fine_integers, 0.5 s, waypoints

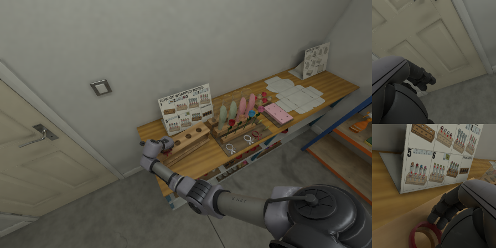R 595 -292 148, 5 -1 -100, 22 -97 2, 46, tips 16 15 125, 23 76 125, 5 75 125, -12 42 57, -28 39 52. L 476 359 253, 0 0 -100, -100 0 0, 96, tips 15 12 123, 26 -105 124, 5 -106 125, -16 -106 122, -40 -102 103. Base. Head -48 52. Camera 210 -56 944, 41 -46 -79, -74 -67 0
59547,-29236,14757,31046,3494,726,4561,1590,1474,12493,2306,7551,12532,500,7518,12528,-1165,4189,5736,-2752,3918,5184,47562,35883,25309,22216,-22212,-2,9600,1501,1197,12309,2592,-10542,12444,500,-10619,12530,-1612,-10633,12168,-3972,-10202,10319,0,0,0,-8392,9084

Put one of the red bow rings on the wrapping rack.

59620,-29404,13897,31044,3496,729,3108,1675,2293,12436,2315,7099,12507,500,7166,12445,-1143,4110,5802,-2751,3921,5177,47571,35877,25316,22219,-22206,-5,9600,1500,1195,12310,2592,-10540,12445,500,-10617,12531,-1612,-10633,12168,-3972,-10201,10319,-8,-9,2,-8383,9084
